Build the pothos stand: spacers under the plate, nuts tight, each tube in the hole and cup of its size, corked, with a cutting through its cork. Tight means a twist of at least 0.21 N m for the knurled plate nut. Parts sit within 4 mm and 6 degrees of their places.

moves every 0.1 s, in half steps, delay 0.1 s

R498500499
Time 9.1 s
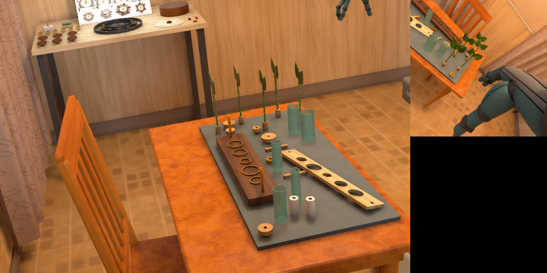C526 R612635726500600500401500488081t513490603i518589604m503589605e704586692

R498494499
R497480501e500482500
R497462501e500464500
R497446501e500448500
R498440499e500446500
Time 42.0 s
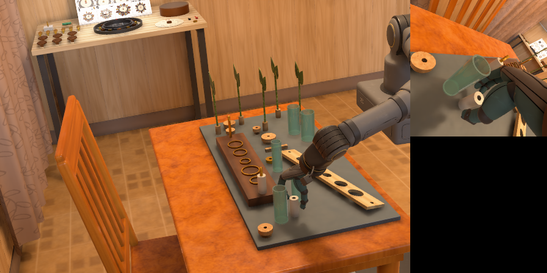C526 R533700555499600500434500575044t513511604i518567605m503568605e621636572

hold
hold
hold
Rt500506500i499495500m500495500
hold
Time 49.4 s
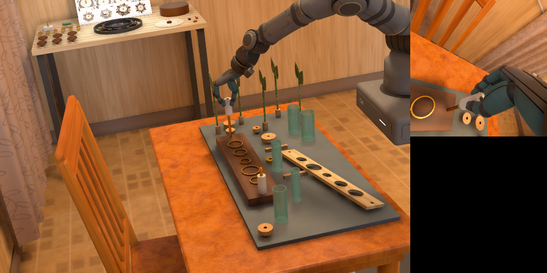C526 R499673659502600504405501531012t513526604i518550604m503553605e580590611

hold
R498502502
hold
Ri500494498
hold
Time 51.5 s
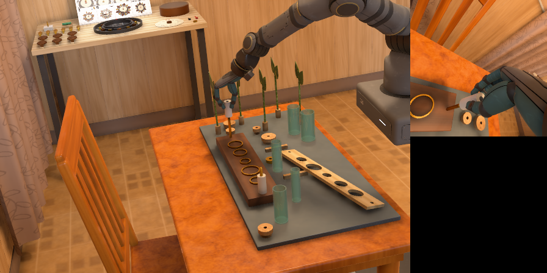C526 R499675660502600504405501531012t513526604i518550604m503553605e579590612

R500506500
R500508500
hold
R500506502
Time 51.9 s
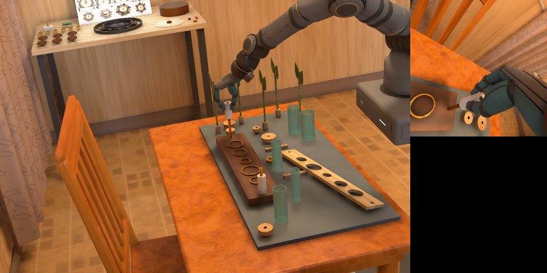C526 R499677660502600504405501532012t513526604i518550604m503553605e578590613

hold
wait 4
R500500500
R498504500
R498508500
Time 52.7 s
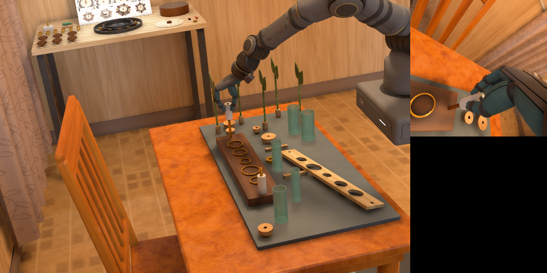C526 R499677660502600504405501531012t513526604i518550604m503553605e578591613

R498512500
R500516500
R502520500
R502524502
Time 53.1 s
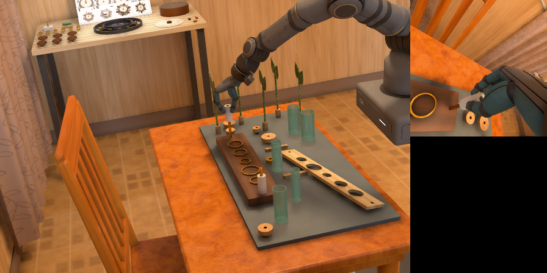C526 R498679659502600504405501532012t513526604i518550604m503553605e577591613

R502526502
R500528502
R500528502
R500528502t500515495i499494498m501491496
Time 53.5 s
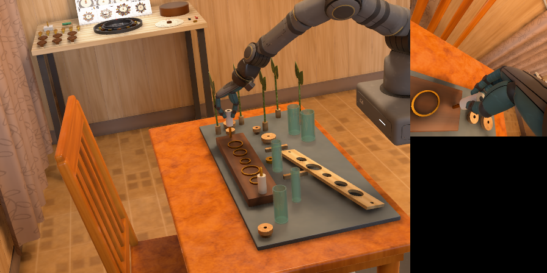C526 R499684660502600504405501531012t513526604i518550605m503553605e576592615

R502528502t500516495i499493498
R500528502e490518500
R500526502t500518494i499491497m500490496
R500526502t500518493i499490496m500489495
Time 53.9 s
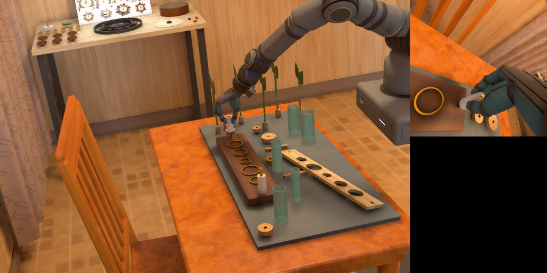C526 R499689660502600504405501532012t513527604i518550605m504553605e574595616

R502522502
R502518502
R502512502
hold
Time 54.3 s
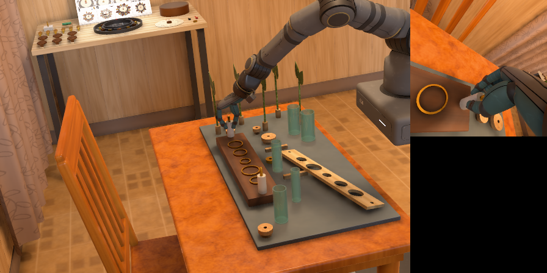C526 R499693660502600504405501531011t513527604i518550605m503553605e573597616

hold
hold
Rt500514495i499493497m501492496
Rt500505499i500497499m500497499
Rt500499500i500501500m500501500
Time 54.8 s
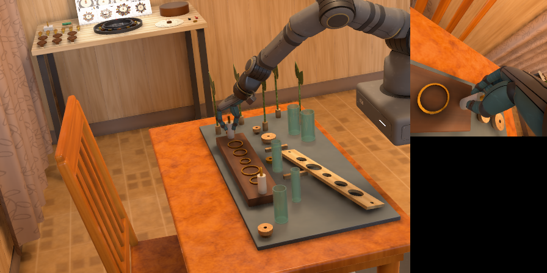C526 R499694660502600504405501531012t513527604i517550605m503553605e572598616

Rt500499500i500501500m500501500
R500500502t500498500i500501500m500501500
Rt500498500i500502500m500502500
Rt500494500i500506500m500505500
Rt499489500i500513500m500510500
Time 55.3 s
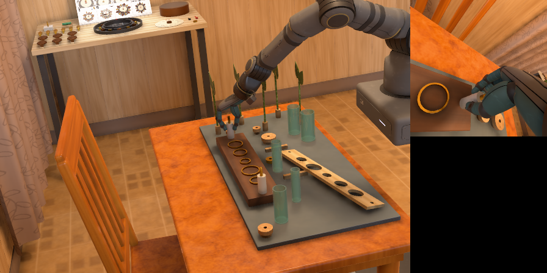C526 R499694660502600504405501531018t514524604i518554605m503556606e572598616

Rt499488500i500513500m500511500
hold
Rt500495500m501503500
hold
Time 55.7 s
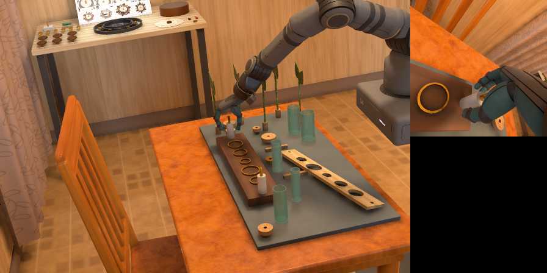C526 R499694660502600504405501531042t512513604i518567605m503567606e572598616

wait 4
R500494502
R498486500
R498476500
R500466498
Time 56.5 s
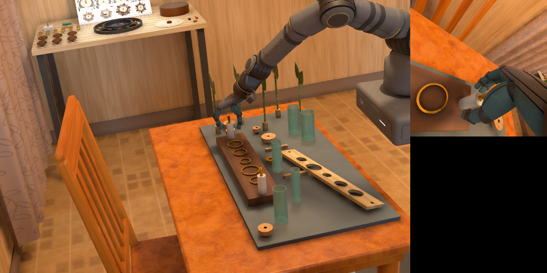C526 R499693660502600504405501531044t513511604i518568605m504568606e573597616

R500454500
R500444498
R500444500
R502450502
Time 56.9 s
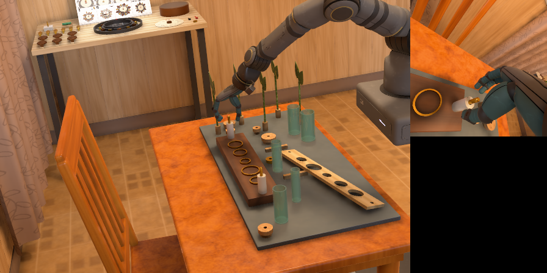C526 R499685660502600504405500531044t513511604i518568605m504568606e575593615

R500464502
R500476502
R500486502
hold
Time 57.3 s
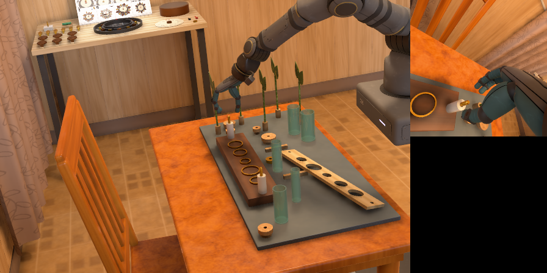C526 R499679660502600504405501531044t513511604i518568605m504568606e578590614

R500498502
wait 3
R503496495500502500500
R506494491500506500500t500499500i500501500m500501499
R510488482498512500500
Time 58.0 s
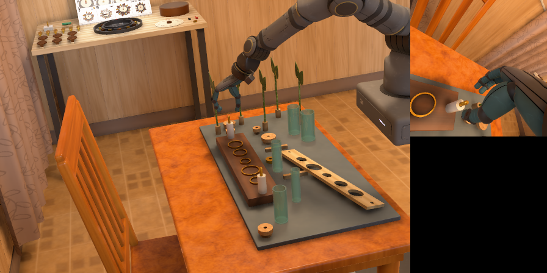C526 R499678660502600504405501532044t513511604i518568605m504568606e578590614

R515484472498518500500t500498500i500502500m500502500
R523478461498526502500
R529474451496532503500t500498500i500502500m500502500
R533472444496536503500
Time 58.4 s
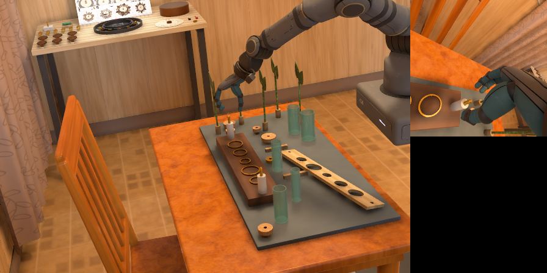C526 R501676655502600502409501541047t513510604i518569605m504569605e582590607

R537472441496540503500t500498500i500502500m500502500
R537476441498540500500e556558405
R535482444498542500500t500498500i500502500m500502500e554566413
R534488448500542500500
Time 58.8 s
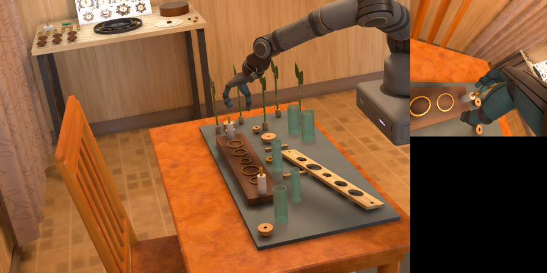C526 R508671645500600500420500560051t512508604i518571605m504571605e591595592

R535492454500542500500t500498500i500502500m500502500
R536494458500542500500
R536494458500542500500t500498500i500502500m500502500
R536498456500542500500m500501500
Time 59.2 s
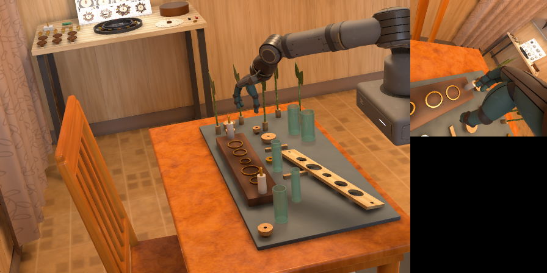C526 R514669636500600500437500578054t512506604i518573605m504573605e600606581

R535500454502540500500t500498500m500502500
R534500454500540500500i500501500
R532498455500540500500t500498500i500502500m500502500
R532498457500542498500
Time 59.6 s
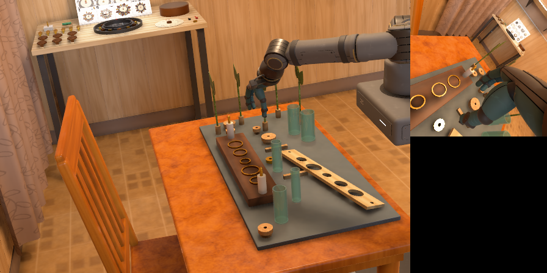C526 R520669628499600501458499591058t512504604i518574605m504575605e606614576

R532500457500542498500t500498500i500502500m500502500
R532500457500542498500e511524494
R532498457500540500500t500498500i500502500m500502500e509524494
R532498457500538500500m500501500
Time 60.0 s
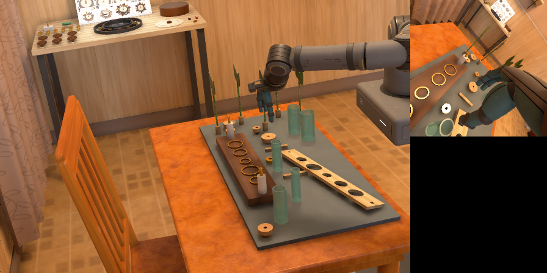C526 R526669620499600501482499598062t512503605i518577605m504577605e609618574

R532498457500536498500t500498500m500501500
R529500463498532498500
R522500469498528498500
R516500478500520500500
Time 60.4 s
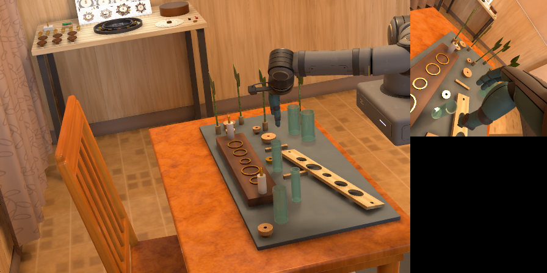C526 R531668613500600501504499600065t512501605i518578605m504578605e610621573

R509500486500514500500
hold
R500500498
hold
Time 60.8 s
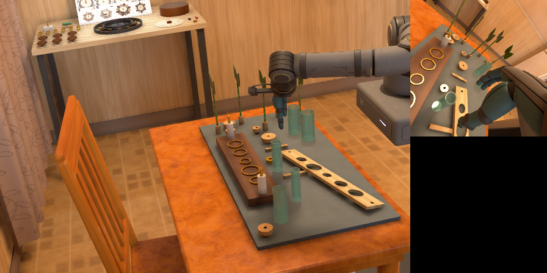C526 R534668609499600501514499599065t512500605i518578605m504578605e611621573

hold
hold
R502500502498502498500
R506502501498506498500
R512504498498514500500
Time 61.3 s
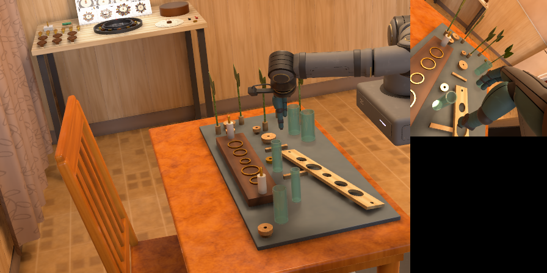C526 R534668609500600500515500599065t512500605i518578605m504578605e610621573

R517504494496520501500
R524508489494528501500
R532510485492534502500
R538514484492540502500e508504498
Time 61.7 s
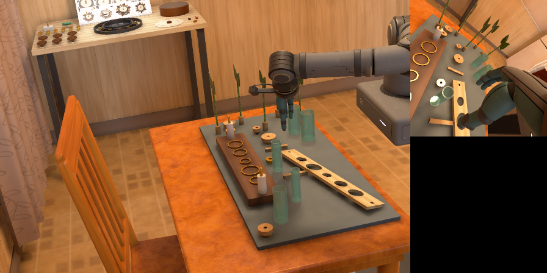C526 R537670607499600498528502596065t512500605i518578605m504578605e611621573

R540514484493542504500e509508496
R541514481495542503500
R543512481495542503500
R545514481493542504500
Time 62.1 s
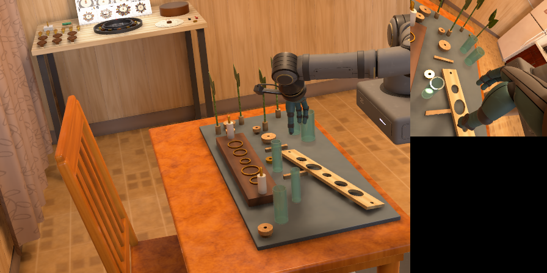C526 R544672604496600495550507586065t512500605i518578605m504578605e613622573

R543512481493542504500e520484498
R543514479493542504500e518470500
R541514479493542504500e519460504
R541518479495542505500e521460504
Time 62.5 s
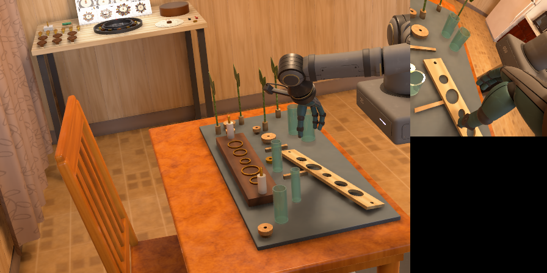C526 R552675600491599492570512570065t512500605i518578605m504578605e616619572

R539520482495540505500
R538524484497534505500
R534532489496528503500
R531540494496520503500
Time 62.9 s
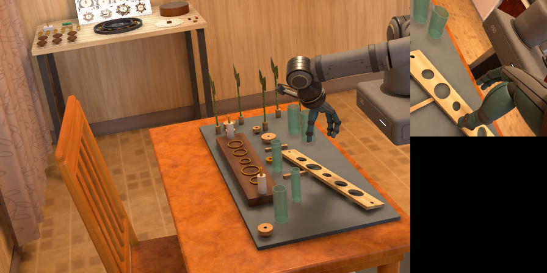C526 R558678596486599492584516552065t512500605i518578605m504578605e620614573

R526548499498514502500
R517552505
R509554506
R503554504
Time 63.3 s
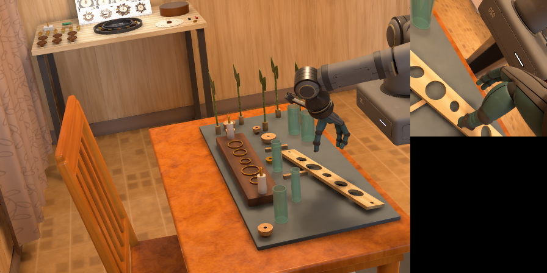C526 R563687596484598493587518545065t512500605i518578605m504578605e623616572

R500550500e491526498
R498544498e491526498
R496536499e491524498
R494526501
